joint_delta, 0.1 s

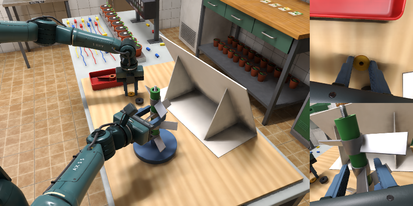R joints 68 4 -101 75 -29 -29 -73, 561 190 168, 67 72 -18, 73 -68 0, 48. L joints 49 59 -60 64 -105 76 97, 479 495 24, 0 0 -100, 100 9 0, 31. Torso joints 504. Camera 525 -356 656, 5 77 -63, 100 -6 0

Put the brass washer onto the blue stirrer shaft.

R500498500498501500500496 L499499500499500499499469
